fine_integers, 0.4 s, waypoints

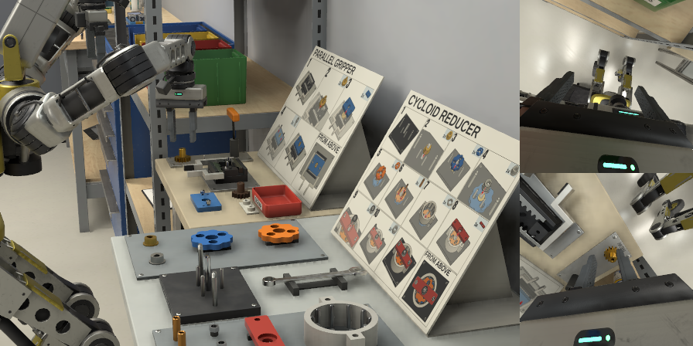R 383 -196 71, 0 -1 -100, -85 52 0, 36. L 255 114 224, 0 0 -100, 0 -100 0, 110. Base. Camera -194 -2085 584, 36 89 -29, 92 -38 -1
38333,-19569,7134,15349,-27367,122,3634,25496,11386,22385,-31413,-9,7,11000,0,0,0

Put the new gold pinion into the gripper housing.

38711,-17431,5322,14867,-27627,-16,3634,25492,11371,22367,-31417,-6,2,11000,-19,5,-2
